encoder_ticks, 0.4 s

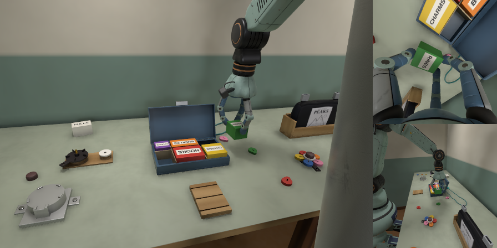R joints 5 9 109 1 49 -5, 426 -36 102, 3 0 -100, 100 -1 3, 47, tips 0 -51 147, 17 14 149, -16 14 148. Torso joints 155. Base. Camera -95 313 386, 84 -31 -44, -33 -94 4
2104,2146,3287,2065,2608,1987,47,0,-51,147,17,14,149,-16,14,148,155,0,0,2048

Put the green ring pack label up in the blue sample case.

1973,2132,3308,2023,2601,2174,33,0,-40,146,15,8,148,-15,8,146,155,0,0,2048
